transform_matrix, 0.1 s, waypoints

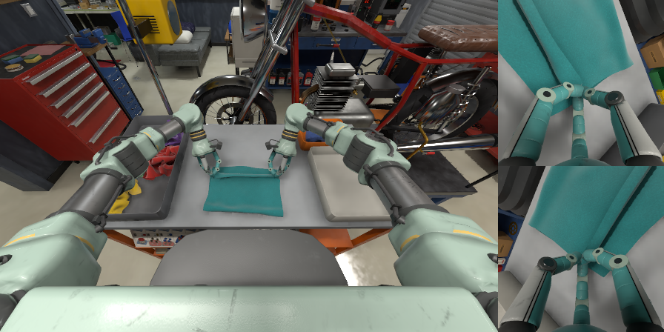R 504 -117 918, -52 24 -82, 85 1 -53, 5, tips 0 -7 146, 12 6 145, -8 8 146. L 506 155 916, -51 -25 -82, -85 -1 53, 0, tips 0 5 145, 8 2 141, -6 -9 144. Base. Head 0 52. Camera 103 0 1487, 61 0 -79, 0 -100 0
right matrix: 0.117 0.847 -0.519 0.504 0.971 0.013 0.241 -0.117 0.211 -0.532 -0.820 0.918; gripper: 0.005; thumb: 0.000 -0.007 0.146; index: 0.012 0.006 0.145; middle: -0.008 0.008 0.146
left matrix: 0.137 -0.849 -0.510 0.506 -0.968 -0.006 -0.250 0.155 0.209 0.528 -0.823 0.916; gripper: 0.000; thumb: 0.000 0.005 0.145; index: 0.008 0.002 0.141; middle: -0.006 -0.009 0.144
base: 0.000 0.000 0.000
head: 0.000 0.907

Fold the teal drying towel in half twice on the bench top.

right matrix: 0.126 0.844 -0.522 0.504 0.970 0.006 0.243 -0.118 0.208 -0.537 -0.818 0.918; gripper: 0.011; thumb: 0.000 -0.022 0.146; index: 0.019 0.011 0.145; middle: -0.018 0.011 0.146
left matrix: 0.139 -0.843 -0.520 0.505 -0.969 -0.006 -0.249 0.156 0.206 0.538 -0.817 0.917; gripper: 0.013; thumb: 0.000 0.022 0.146; index: 0.020 -0.010 0.145; middle: -0.019 -0.011 0.145
head: -0.001 0.907
